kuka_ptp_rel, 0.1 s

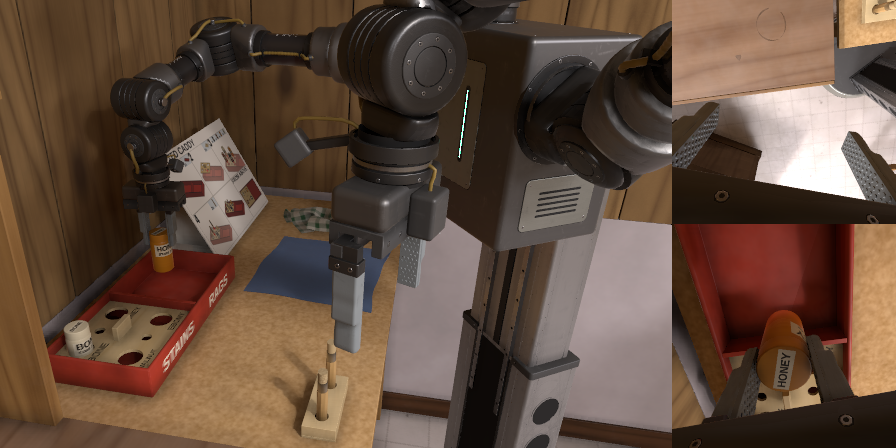R joints 91 50 -109 96 -72 -1 -107, 507 -392 173, -1 0 -100, -89 46 1, 41. L joints 142 47 -122 138 -71 29 -58, 370 310 418, 0 0 -100, -81 -59 0, 110. Torso joints 914. Base. Camera 572 669 683, -36 -83 -42, -92 38 3

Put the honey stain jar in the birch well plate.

R: PTP_REL {A1 -0.20, A2 -4.27, A3 -0.46, A4 -6.64, A5 0.36, A6 2.13, A7 -5.48}
R: GRIP(1.4)
L: PTP_REL {A1 0.01, A2 0.04, A3 -0.03, A4 -0.06, A5 -0.04, A6 0.02, A7 -0.11}
